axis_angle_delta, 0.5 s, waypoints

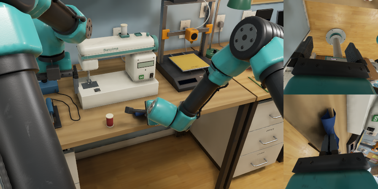R 745 -86 30, 78 -6 -63, 62 -4 78, 3. L 609 250 284, 0 0 -100, 0 -100 0, 94. Camera -64 214 699, 79 -26 -56, -29 -96 3

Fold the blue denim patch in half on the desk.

right position: -0.2 0.1 -0.6; gripper: 0.0
left position: 0.0 0.0 0.0
